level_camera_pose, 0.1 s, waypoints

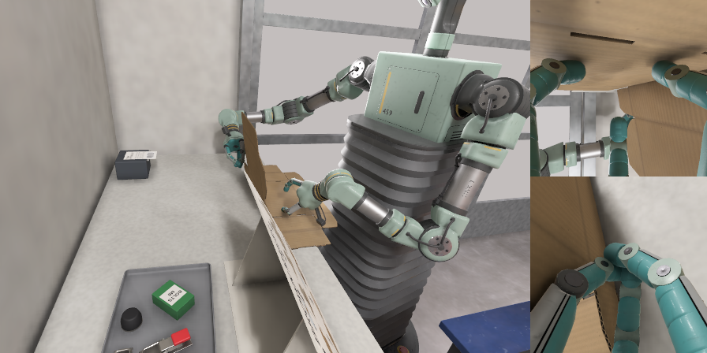R -61 473 1037, 27 53 -80, -59 75 30, 5, tips 0 2 144, 10 -11 146, 13 5 139. L 131 518 868, -46 63 63, -52 38 -76, 65, tips 0 40 146, 35 -20 147, -36 -21 147. Base. Camera 549, 4 44 90, 100 -8 0
R485618509527553420441575530005t500500500i500500500m500500500 L533629467454563563448538424065t500500500i500500500m500500500 B500500500

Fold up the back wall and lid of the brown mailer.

R482628522520567428472574561000t500494503i493513501m483497508 L533633467455564563448538424081t500512502i515504501
